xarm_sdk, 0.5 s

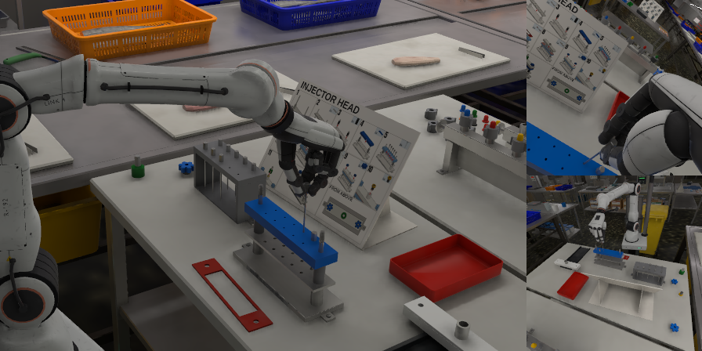R 576 -201 1098, 10 1 -100, 98 -18 9, 0, tips 21 54 176, 34 74 179, 9 75 177, -14 60 82, -31 59 74. Base. Camera -425 -1088 1811, 62 63 -46, 72 -69 4
arm.set_servo_cartesian([576.2, -200.7, 1098.2, 174.7, -1.5, 79.9])
arm.set_gripper_position(0)
arm.move_thumb(21.3, 53.9, 176.3)
arm.move_index(33.8, 73.6, 178.6)
arm.move_middle(8.6, 74.6, 177.3)
arm.move_ring(-13.9, 59.9, 81.6)
arm.move_little(-30.7, 58.7, 74.1)
base.move(0.0, 0.0, 0.0)

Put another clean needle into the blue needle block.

arm.set_servo_cartesian([576.2, -200.5, 1053.7, 174.7, -1.5, 79.9])
arm.move_thumb(22.4, 58.9, 175.5)
arm.move_index(32.7, 69.4, 177.1)
arm.move_middle(8.7, 71.9, 176.2)
arm.move_ring(-14.1, 60.1, 81.2)
arm.move_little(-30.3, 58.7, 74.1)
base.move(0.0, -0.1, 0.0)
